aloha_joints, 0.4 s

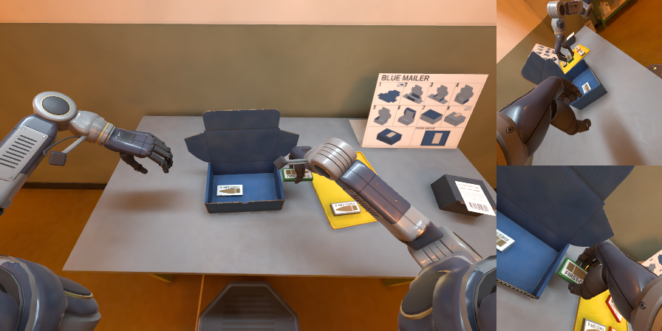R joints 53 49 -83 114 27 -84 44, 475 -152 133, 0 0 -100, 100 8 0, 39, tips 16 18 124, 21 72 125, 3 71 125, -12 71 122, -28 67 109. L joints 70 74 -78 84 116 -88 -75, 438 269 202, 0 -14 -99, -2 99 -14, 51, tips 15 -14 124, 21 -80 125, 4 -81 125, -12 -81 122, -28 -83 109. Torso joints 602. Base. Head 0 53. Camera 108 1 655, 60 0 -80, 0 -100 0
[1.214, 1.292, -1.362, 1.465, 2.031, -1.539, -1.301, 0.54, 0.015, -0.014, 0.124, 0.021, -0.080, 0.125, 0.004, -0.081, 0.125, -0.012, -0.081, 0.122, -0.028, -0.083, 0.109, 0.920, 0.860, -1.443, 1.986, 0.470, -1.468, 0.761, 0.40, 0.016, 0.018, 0.124, 0.021, 0.072, 0.125, 0.003, 0.071, 0.125, -0.012, 0.071, 0.122, -0.028, 0.067, 0.109, 0.602, 0.000, 0.000, 0.000, 0.001, 0.920]

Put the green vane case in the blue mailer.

[1.216, 1.290, -1.362, 1.466, 2.031, -1.538, -1.302, 0.54, 0.015, -0.014, 0.124, 0.021, -0.080, 0.125, 0.004, -0.081, 0.125, -0.013, -0.081, 0.122, -0.028, -0.083, 0.110, 0.538, 0.875, -1.394, 1.863, 0.356, -1.561, 1.001, 0.25, 0.016, 0.042, 0.118, 0.020, 0.059, 0.122, 0.004, 0.064, 0.123, -0.012, 0.068, 0.121, -0.028, 0.067, 0.109, 0.603, 0.000, 0.000, 0.000, 0.001, 0.919]
